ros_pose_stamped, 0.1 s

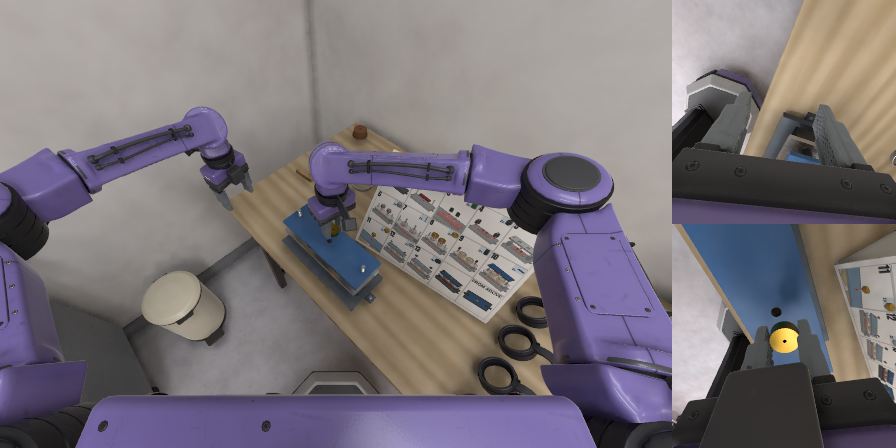R 485 8 975, 0 -1 -100, 56 -83 1, 29. L 587 265 982, 0 0 -100, 83 -55 0, 66. Base. Head 0 55. Camera 123 1 1512, 57 0 -82, 0 -100 0
right_pose: {position: {x: 0.4849, y: 0.0079, z: 0.9754}, orientation: {x: 0.956, y: 0.292, z: -0.003, w: 0.006}}
right_gripper: {position: 0.0291}
left_pose: {position: {x: 0.5868, y: 0.2647, z: 0.9816}, orientation: {x: 0.880, y: 0.474, z: -0.001, w: 0.001}}
left_gripper: {position: 0.0659}
base: {forward: 0.0000, left: 0.0000, turn_left: 0.000}
head: {pan: 0.000, tilt: 0.959}

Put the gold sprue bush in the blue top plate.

right_pose: {position: {x: 0.4854, y: 0.0186, z: 0.9556}, orientation: {x: 0.956, y: 0.292, z: 0.000, w: 0.003}}
right_gripper: {position: 0.0193}
left_pose: {position: {x: 0.5865, y: 0.2642, z: 0.9819}, orientation: {x: 0.880, y: 0.474, z: -0.001, w: 0.001}}
